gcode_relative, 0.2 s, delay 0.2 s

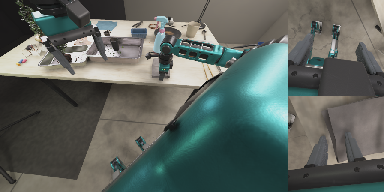R 368 -414 16, 10 -10 -99, 70 -71 14, 37. L 402 -76 256, 0 0 -100, 0 -100 0, 94. Camera 94 -45 442, 43 -36 -83, -64 -77 0

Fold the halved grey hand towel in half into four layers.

T1 G91 G1 X1.5 Y-1.7 Z-0.4 A-0.1 B-0.1 C0.0 S17.3
